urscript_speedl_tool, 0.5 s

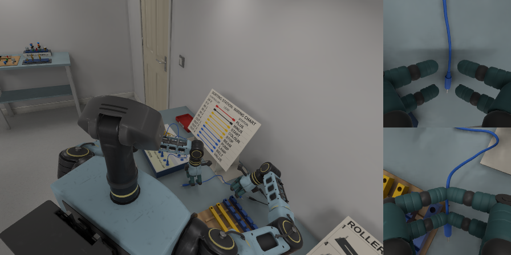R 277 805 627, -55 82 16, 55 21 81, 0, tips 19 -6 109, 19 6 109, -19 6 109, -19 -6 108. L 80 831 690, 0 100 0, 27 0 -96, 20, tips 19 19 109, 19 -18 109, -19 -18 108, -19 18 109. Base. Camera 862, 5 58 81, 100 -9 0

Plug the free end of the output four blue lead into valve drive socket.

speedl(in_tool([0.000, 0.000, 0.000, 0.00, 0.00, 0.00]), a=5) # right
rq_move(255) # right
set_thumb([0.000, 0.000, 0.000]) # right
set_index([0.000, 0.000, 0.000]) # right
set_middle([0.000, 0.000, 0.000]) # right
set_ring([0.000, 0.000, 0.000]) # right
speedl(in_tool([-0.001, 0.004, 0.040, 0.00, 0.00, 0.09]), a=5) # left
rq_move(204) # left
set_thumb([0.000, 0.000, 0.000]) # left
set_index([0.000, 0.000, 0.000]) # left
set_middle([0.000, 0.000, 0.000]) # left
set_ring([0.000, 0.000, 0.000]) # left
set_base([0.000, 0.000, 0.000])
